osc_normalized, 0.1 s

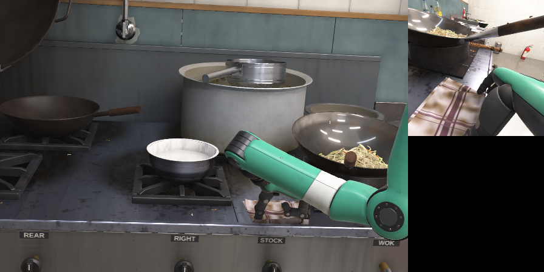R 473 -151 819, 25 -29 -93, -74 -67 1, 70, tips 22 -6 153, 22 115 156, 8 54 93. Camera -270 1067 1442, 62 -73 -29, -75 -66 6

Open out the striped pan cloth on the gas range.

[0.008, -0.012, 0.001, 0.000, 0.000, 0.000, -0.14, -0.001, 0.005, 0.008, 0.000, -0.011, 0.000, 0.000, 0.000, 0.000]
